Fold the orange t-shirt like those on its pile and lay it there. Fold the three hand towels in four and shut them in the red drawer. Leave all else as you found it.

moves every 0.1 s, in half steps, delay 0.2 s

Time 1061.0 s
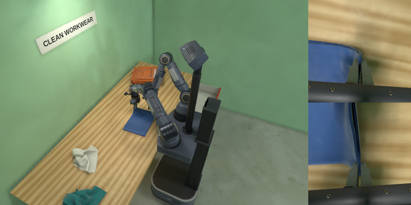C543 R493828574499600498535502594004e521698592 L453828589499600498536502593005e485726533

R488472460512500497500 L486470460511500495500
R487476458512500497500 L485474456511500495500
R487480456513500495500 L485478456511500495500
R485484456511500495500 L483484459511500495500
R485490456511500495500 L483490457511500495500
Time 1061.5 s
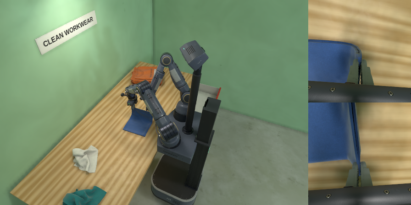C543 R490820565503600509535491593004e521694582 L449820580504600509536491593005e480714521

R484492455511500495500 L482490455514500497500
R486492452511500495500 L484492453514500497500
R486494452512500497500 L484492453511500495500
R486496454512500497500 L484496455511500495500
R484500455511500495500 L485498456511500495500
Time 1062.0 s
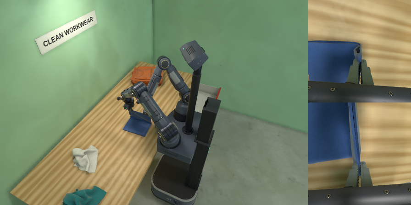C543 R485818553507598519535480592004e515695571 L444817569507598519535480591005e473708508

R484504455511500495500 L484502455512500497500
R484510455511500495500 L484506455512500497500
R485514456512500497500 L485512456511500495500
R485518458512500497500 L485516458513500495500
R488520460512500497500 L486520460513500495500
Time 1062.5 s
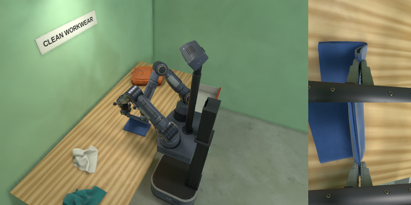C543 R481818542511595528534470589004e508699558 L440818557511595528534470589005e466706495

R488520462513500495500e468538455 L486522460513500495500
R490520468511500495500 L488520468511500495500
R492522475509500496500 L491520473510500498500
R496518483508500498500 L496518483508500498500
R498512486506500499500 L499514488
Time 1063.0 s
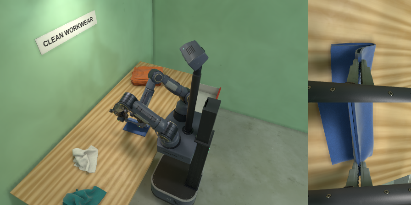C543 R477823532514591538532459585004e501708546 L436823547515591538533459585005e457710483

R500506494 L500506494
L502500500502500500500
hold
hold
hold
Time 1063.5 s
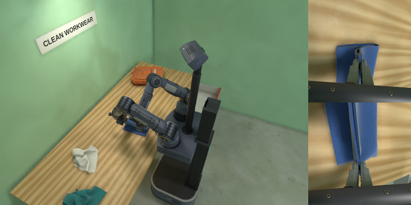C543 R476826529516590541532456584004e498712541 L435826544516590541532456584005e454713479

hold
L503500503
hold
hold
L502498501
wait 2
R501504498502500500500 L501504498504500499500
R499512494506500499500 L499510494506500499500
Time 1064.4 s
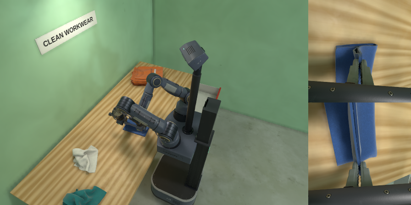C543 R476826529516590541532456584004e498712541 L435826545516590541532456584005e454713479

R498522490508500498500 L497520488508498498500
R495528489508500498500 L495526489508498498500
R497532488508500498500 L497530488508500498500
R498534490 L498534490
R498534492 L498534492504500499500
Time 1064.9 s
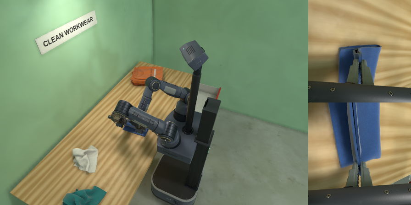C543 R475831527517587545531451582004e496717537 L434831542517587546531451582005e451717475

R499534496502500500500 L501534496
R501526498 L501526498
R501518498500500500500 L501518498
hold
hold
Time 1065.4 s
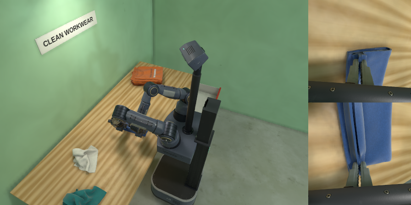C543 R474839525518586547531449581004e493725532 L433839540518586547531449581005e447725472

hold
L502500501
R503498503500500500515 L503498503498500500514
R505496505500500500508 L503496505498500500508
R506494509500500500516 L504494507500500500516
R504494509 L504494507
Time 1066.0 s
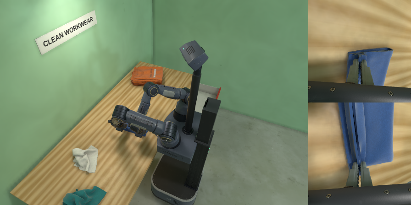C543 R474840525518587547531450581004e493725532 L433839541518587547531450581007e446726473

R501494504500500500510 L503494503500500500506
R499496494 L501496496
R496496485 L496496485
R494496477 L494496477
R493492473500500500504 L491492473500500500504
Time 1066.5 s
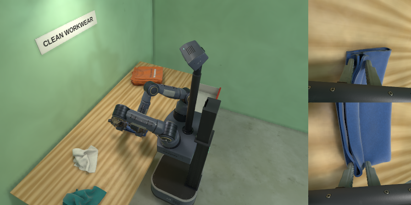C543 R474839525518587547531450581024e493724533 L433839541518587547531450581025e447725473

R493490473 L491488473
R494480477500500500506 L492480477500500500506
R496468483 L496468483
R499454494500500502506 L500454494500500500506
R503446505 L505444503
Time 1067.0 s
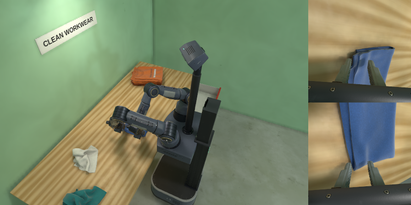C543 R472836519518587547530450581034e494725530 L431836534518586547531450581035e447723468

R507454511498500500500 L509454510498500500500
R506472509492500502500 L507472511493500504500
R504486509487500505500e504476538 L504488509487500505500
R507490513481500507500e506470548 L505490513481500507500
R508490515477500508500e510466553 L508490515477500508500
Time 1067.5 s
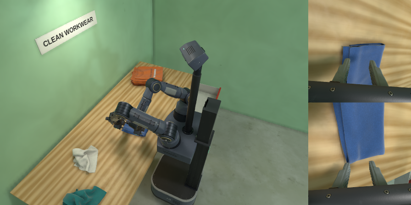C543 R472826519516588544531453583040e497717533 L431826535517588544531453582041e452715469

R510488514475500508500 L510488514476502510500
R509490510479500507500 L507488511478500510500
R506492509485500506500 L504490507485500506500
R503496505491500504500 L503494505491500504500
hold
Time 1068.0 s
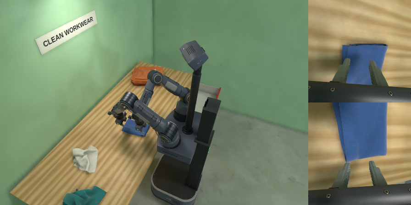C543 R474824522510596527534471590040e500709546 L432823538510596527534471590041e460708483

hold
hold
hold
R499494513496500501505 L497484488496500501505
R497490528489500505507 L491468473492502502506
R492488548481502507500 L489446455487504505500
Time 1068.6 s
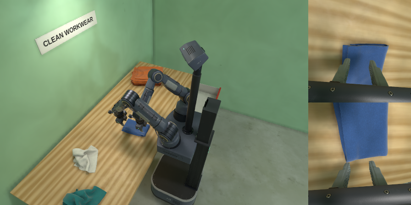C543 R474824523509597524534474590040e501707548 L433823538509597524535474590041e462707486

R488488559477500508510 L487434441484506508509
R485490564476500510500 L489428435482508509500
R485494562476500510500 L493432434482508509500
R480502565478500510500 L500430434486512510500
R476510568479500507500 L506430434492514510500
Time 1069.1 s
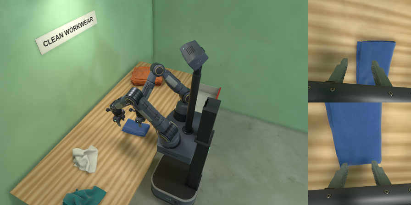C543 R471821534503600509535490593050e505703565 L429810527505599513539486591050e470698482

R473520571479500507500 L513432431496516509500
R474528569477502508500 L519434431497516511500
R480536553480502509500 L521434430497516511500
R488542532482500509500 L522438432496516509500
R495540512 L518456448497512505500
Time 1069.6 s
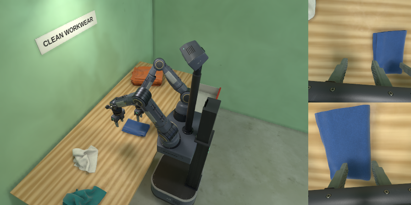C543 R464825551496599489535511593050e508706587 L431793509497600506551496586050e483688468

R499536502 L512474466499508502500
R501522498 L506488484
L503496495500502498500
hold
R502498501498500500500
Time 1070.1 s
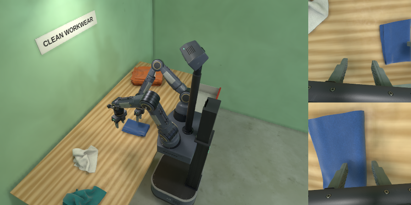C543 R462834555493598481535520592050e505714594 L434783498493600506559500581050e494684456

hold
hold
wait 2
R501498498
hold
L504498499
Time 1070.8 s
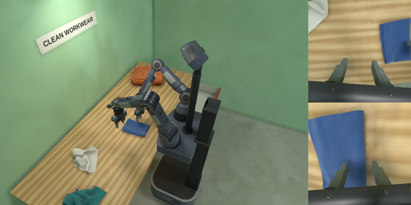C543 R462834556493598480535521591050e505714595 L434783498494600505559499581050e493684456

R500500500
hold
hold
R502506500
R501514498502502500500
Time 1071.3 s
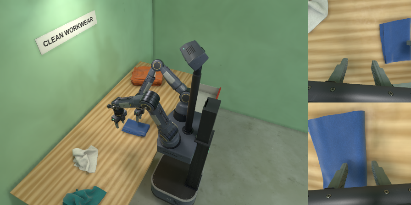C543 R462834555493598480535521591050e505714595 L434783498494600505559499581050e493684456

R500524498
R500530498
R500536498502502500500
R501534498
R501526496
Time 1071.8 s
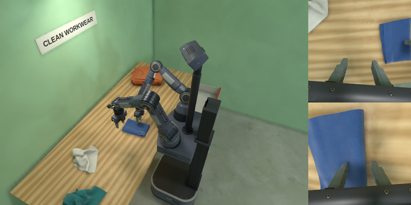C543 R462839555493598481536520591050e502717593 L434783498494600505559499581050e493684456

R500516498e490516501
R500508500e495510503
Re497508503
hold
hold
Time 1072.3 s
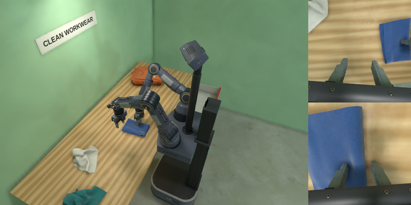C543 R462844554493598482536519591049e498720591 L435783498494600505559499581050e493684456

R500506498495500503495
R499504496489500505491
R499504494487500505500
R498504492487500505492
R498504492489500505500
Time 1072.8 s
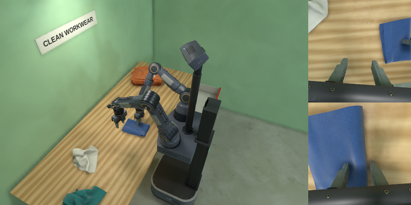C543 R461844554491597478536524590041e499721594 L435783498494600505559499581050e493684456

R500504492489500505494
R499504490487500505500
R500504494487500505495
R499504490487500505500
R500504492489500505494
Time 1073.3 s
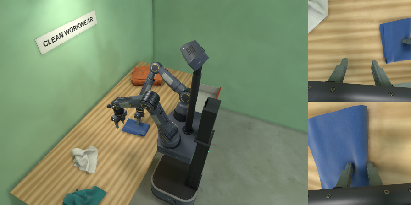C543 R461844553487594469535534587025e502724602 L434783498494600505559499581050e493684456

R499506490489500505500
R500504492489500505495
R499504490487500505500
R500504492489500505494
R500504492491500504500
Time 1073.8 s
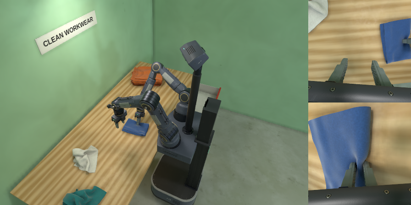C543 R460844552484590460533543584016e505729609 L435783498494600505559499581050e493684456

R500504494492500502495
R501504496494500501500
R501506498498500500495
R501506498500500500495
R504506499500500500495
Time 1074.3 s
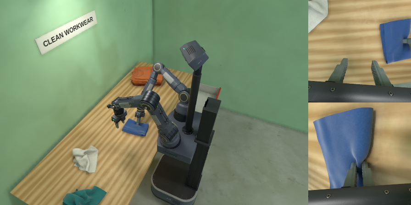C543 R460844551481587454532550580009e508734615 L435783498494600505559499581050e493684456

R504506499500500500495
hold
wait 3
R501494498
R501482496498500500500
R500468494494500501500
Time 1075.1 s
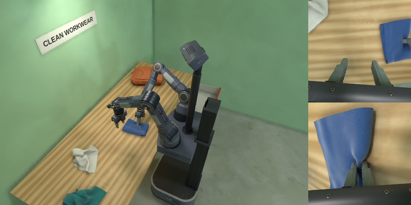C543 R460844551481586454532550580009e508734615 L434783498494600505559499581050e493684456

R500456494492500502500 L502498500
R500446494492500502500
R498442492493500504500
R498442492491500504500
R498442492491500504500
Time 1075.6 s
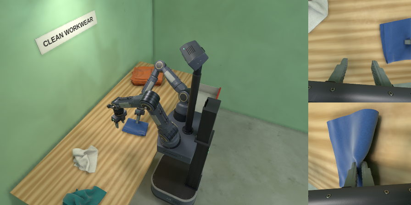C543 R459835549480585450532553578009e512731617 L434783498494600505559499581050e493684456

R500442492492498502500e532492519
R500442492492498502500
R498442492493500504500
R498442492491500504500
R500450492492500502500
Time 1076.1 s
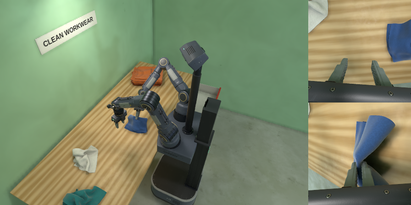C543 R459820548478581445530559575008e520726621 L434783498494600505559499581050e493684456

R499456494492500502500
R501466496
R499476496497500503500
R501486498
hold
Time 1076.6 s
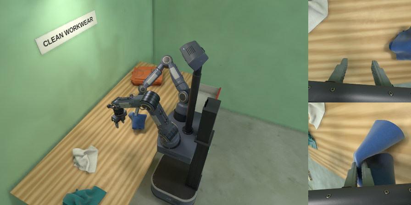C543 R458809546477578441529563572008e525723622 L434783498494600505559499581050e493684456

R502498500498500500500
hold
hold
R501500498498500500500
hold
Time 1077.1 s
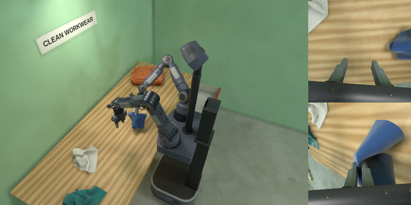C543 R458807546476577441529564571008e526722622 L434783498494600505559499581050e493684456

R502498500
hold
hold
hold
hold
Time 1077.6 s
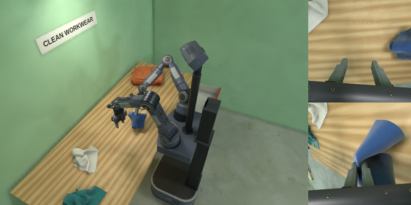C543 R458807546476577441529564571008e526722622 L434783498494600505559499581050e493684456

hold
hold
hold
hold
hold
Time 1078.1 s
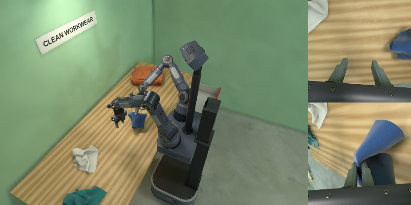C543 R458807546476577441529564571008e526722622 L434783498494600505559499581050e493684456

hold
hold
hold
hold
hold
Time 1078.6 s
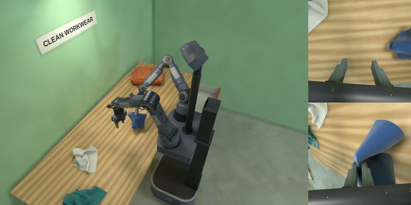C543 R458807546476577441529564571008e526722622 L434783498494600505559499581050e493684456

hold
hold
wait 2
R503508505496500501500
R507518511495500503500
R509526520495500503500
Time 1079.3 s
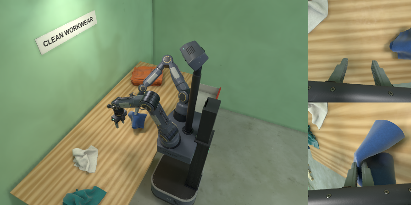C543 R458807546476577441529564571008e526722622 L434783498494600505559499581050e493684456

R512530524495500503500
R516536529494500501500
R517538535494500501500
R520536536495500503500
R520536538495500503500
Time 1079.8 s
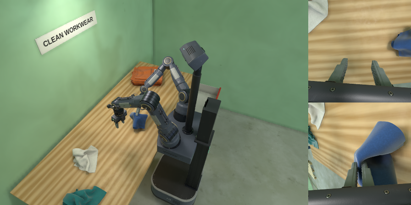C543 R460814551475574437528567568008e529730628 L434783498494600505559499581050e493684456

R520536538
R520534538498500500500
R518536539500500500500
R520538538502500500500
R520538538504500499500e520526513
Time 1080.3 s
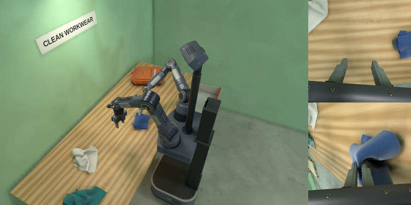C543 R465824561474572435527570566008e536740635 L434783498494600505559499581050e493684456

R520536538503500497500e519522512
R519540541505500497500e517520510
R518538539506500499500e512520507
R517534535506500499500e512518507
R516528531
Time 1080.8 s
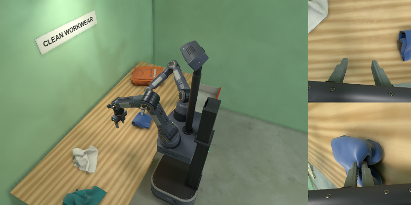C543 R469834572475574437528567568008e541746638 L434783498494600505559499581050e493684456

R512522524504500499500
R510516516504500499500
R506510509
hold
hold
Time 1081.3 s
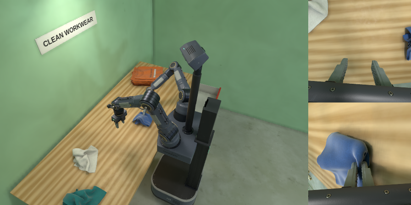C543 R472840578475576440528565570009e545749640 L434783498494600505559499581050e493684456

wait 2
R501500498503500497514
R499496494503500497521
R498494492
R499494494502500500525
R502494501
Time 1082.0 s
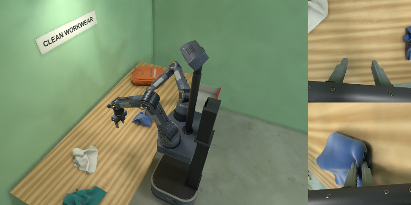C543 R472840578476576440528565571008e544749640 L434783498494600505559499581050e493684457

R507494511
R512492524500500500500
R515492535
R517488541
R519480541
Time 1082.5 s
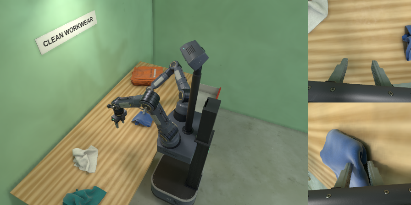C543 R473839581476577440528564571034e546747640 L434783498494600505559499581050e493684456

R518464539
R517452533
R509462520
hold
hold
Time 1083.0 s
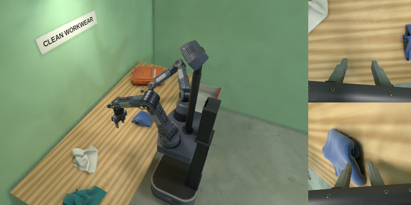C543 R477832591476577441529564571033e555743640 L434783498494600505559499581050e493684456

R501500498
L502500501500502502503
R508492500504496499500 L503502512500506500500
R515484502508494498500 L505504526498512499496
R519474503512490497500e506468490 L504508540498520499500
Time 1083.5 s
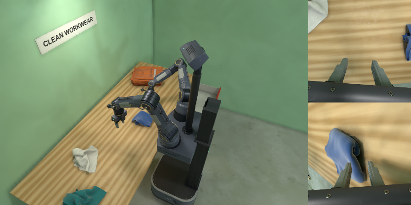C543 R478830592476577440528564571033e556742640 L434783498493600505559500581050e493684456

R526470506514486497500 L505510550498524499493
R530466505515484496500 L507516558497528497500e475508546
R532462504515482496500 L508520564497532497496
R532460502515482496500 L510524563496532499500
R533460502517482496500 L510526563498532499497
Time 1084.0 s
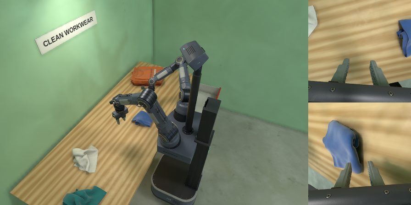C543 R483824593483583446523556580033e557733637 L435786509496600504572500569043e488686464

R533460500517482496500 L512526561497532497500
R533462500518482497500 L511528559497532497500
R533462500518484497500 L513530561498532499500
R535464499518484497500 L513530561498532499500
R534462497519486501500 L513532561499532496500
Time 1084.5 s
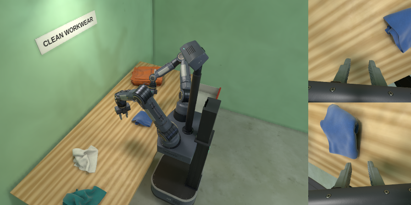C543 R491814594494590458511543590033e560719630 L438793526500600501589500545038e481690476

R532462496517486504500 L514536556501530496503
R531462494518488506500 L516540554501530496500
R533462493520488505500 L516542556501532496500
R533462493520488505500 L515546558501532496500
R533462493520486505500e535450437 L516550556503532495495
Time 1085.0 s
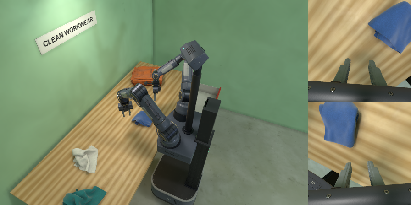C543 R499805594496596473499527596033e566705620 L441802541503600499598497519038e474697489

R533462493520486505500e535450429 L518554555503532495500
R537462492520488505500 L518556553501532496500
R533466492516490506500 L519552549501528498500
R529474491514490505500 L514542538501524498500
R521480493511492501500 L511530528501518498500
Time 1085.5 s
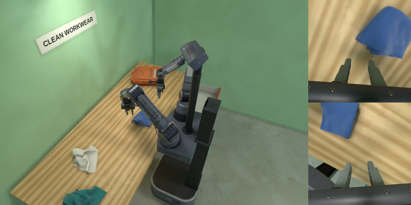C543 R508796593493599490487509599033e575690601 L445815556507600498599493490036e468708501

R515484494509494502500 L507524519501512498500
R507490496 L504512509502506500500
hold
R504498499
hold
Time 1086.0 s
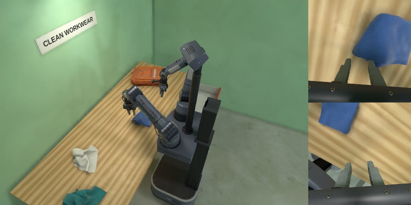C543 R512791592491600498481500598033e575681577 L447823563509600498597491476036e465716508

hold
hold
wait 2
L499498496
hold
hold
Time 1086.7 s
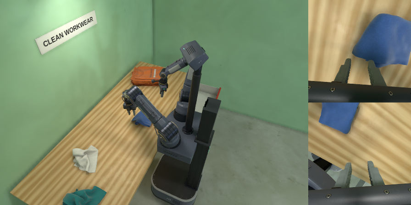C543 R512791592491600498481500598033e575681577 L447823563509600498597491476036e465715508

hold
L500510502500508502500
L497522505500514502500
L494538508500524502500
L491548506500528502500
L495556503500528502500
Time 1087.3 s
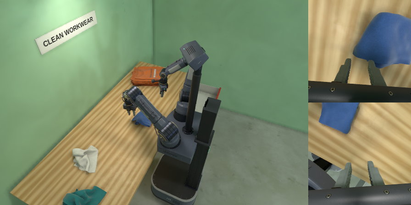C543 R513791592491600498481500598033e575681577 L447826563508600498595492471036e465717509

L496556501500524502500
L500556500
L500554500500506502500
L500542498
L501528498
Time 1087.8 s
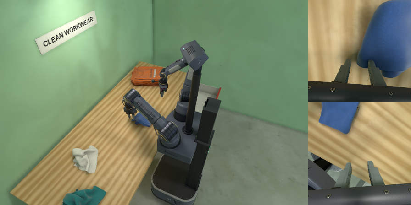C543 R512791592491600498481500598033e575681577 L445839565506600496587493452036e461727513

L501512498
hold
hold
L503504497500500498495
L507504494500500498491
